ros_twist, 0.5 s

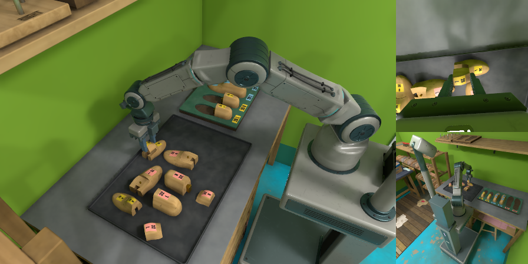R 661 207 71, 0 -1 -100, -7 -100 1, 38. Base. Camera 202 727 802, 31 -63 -71, -90 -44 0

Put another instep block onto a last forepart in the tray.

twist: {linear: {x: 0.002, y: 0.001, z: -0.013}, angular: {x: 0.00, y: -0.01, z: 0.01}}
gripper: {position: 0.035}
cmd_vel: {linear: {x: 0.000, y: 0.000}, angular: {z: 0.000}}
